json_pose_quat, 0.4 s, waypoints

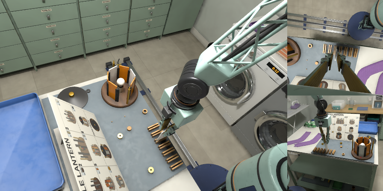R 372 -422 964, 0 0 -100, 0 100 0, 18. Camera 712 -229 1686, -38 -43 -82, -87 48 15
{"arm": {"position": [0.372, -0.422, 0.964], "rotation": [0.000, -0.001, -1.000, -0.001], "gripper": 0.018}}

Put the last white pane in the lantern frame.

{"arm": {"position": [0.373, -0.422, 0.965], "rotation": [0.001, 0.000, -1.000, -0.001], "gripper": 0.000}}
